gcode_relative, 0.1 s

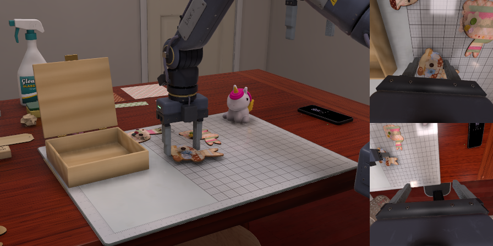R 441 62 290, 0 0 -100, 0 -100 0, 110. L 529 344 27, 0 -1 -100, -5 -100 1, 65. Camera -317 807 438, 82 -46 -34, -48 -88 1

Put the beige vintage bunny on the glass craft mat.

T2 G91 G1 X-0.1 Y0.2 Z-1.5 A0.0 B0.0 C0.0 S48.8
